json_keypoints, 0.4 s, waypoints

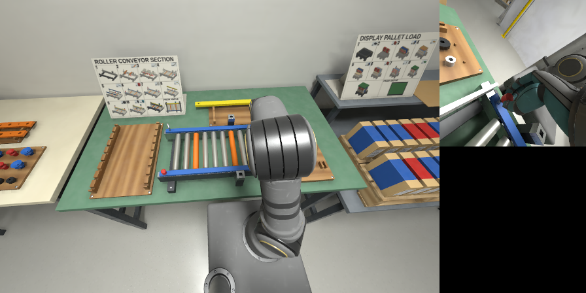R 299 -57 925, -1 0 -100, -94 -34 1, 10, tips 12 28 104, 20 51 105, 5 49 105. Base. Camera 11 154 1466, 57 -4 -82, -7 -100 0
{"arm": {"points": [300.3, -56.4, 1045.2, 313.3, -51.5, 925.1, 285.2, -61.7, 925.3], "thumb": [12.2, 27.8, 103.9], "index": [19.7, 51.4, 105.4], "middle": [5.2, 49.4, 104.8]}, "base": [0.0, 0.0, 0.000]}

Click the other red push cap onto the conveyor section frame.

{"arm": {"points": [298.7, -55.2, 1032.6, 309.1, -52.9, 912.6, 290.3, -59.8, 912.5], "thumb": [14.3, 44.7, 97.6], "index": [18.1, 40.8, 102.0], "middle": [4.7, 41.8, 101.2]}}
